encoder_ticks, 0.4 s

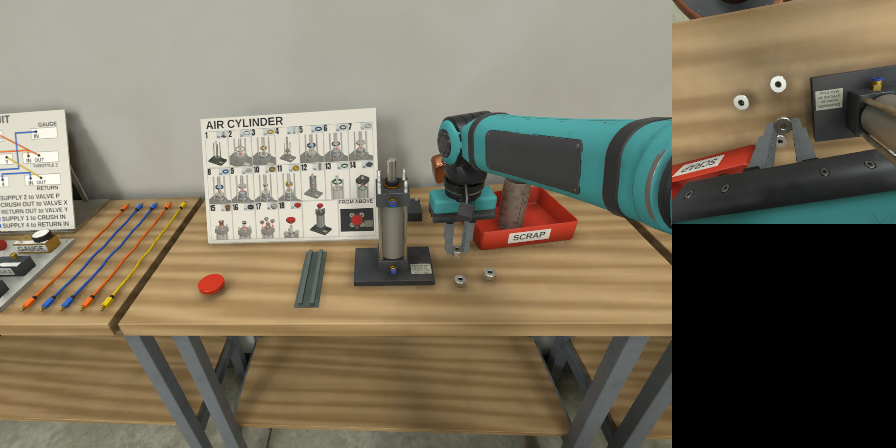R joints -2 -10 115 0 75 11, 548 15 58, 0 0 -100, 17 99 0, 22. Base. Camera -18 317 539, 83 -10 -56, -17 -98 -9
2028,1937,3356,2048,2897,2176,22,0,0,2048

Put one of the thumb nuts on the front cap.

2023,1938,3284,2047,2968,1962,0,0,0,2048
